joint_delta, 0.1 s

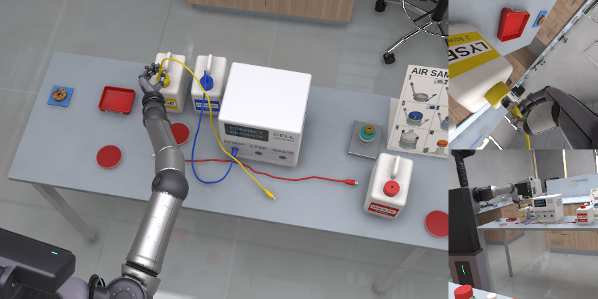R joints 98 24 44 55 -23 21 -118, 788 -196 1057, 85 -50 -17, 49 87 -8, 10, tips 14 29 104, 18 52 105, 3 51 105, -10 44 101. Torso joints 846. Base. Camera -174 -448 2538, 42 4 -91, -3 -100 -6

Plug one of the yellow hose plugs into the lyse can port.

R500500500500500500500490t500515494i499490497m500495498r500500500 B500500500
